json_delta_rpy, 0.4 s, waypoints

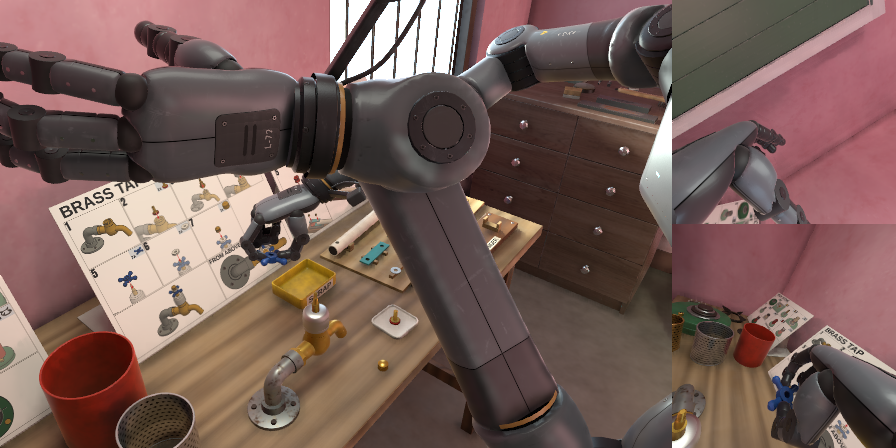R 639 -138 178, 16 25 -95, 92 32 24, 8, tips 17 29 107, 25 62 109, 6 45 65, -13 42 58. L 621 245 625, 93 -33 17, -33 -94 -2, 96, tips 17 13 122, 29 -106 123, 6 -107 125, -18 -107 121. Base. Camera 408 544 721, 14 -82 -55, -98 -18 0

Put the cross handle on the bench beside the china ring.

{"right": {"position": {"x": 16.1, "y": -9.8, "z": -94.2}, "rotation": {"roll": -6.0, "pitch": 1.7, "yaw": 10.0}, "grip": 0.00, "thumb": {"thumb_x": 0.8, "thumb_y": 6.0, "thumb_z": -1.4}, "index": {"index_x": -0.5, "index_y": -6.6, "index_z": -3.0}, "middle": {"middle_x": 0.0, "middle_y": 0.0, "middle_z": -0.2}, "ring": {"ring_x": 0.1, "ring_y": 0.1, "ring_z": -0.1}}, "left": {"position": {"x": 0.7, "y": 0.8, "z": 0.1}, "rotation": {"roll": -0.1, "pitch": 0.0, "yaw": 0.0}}}
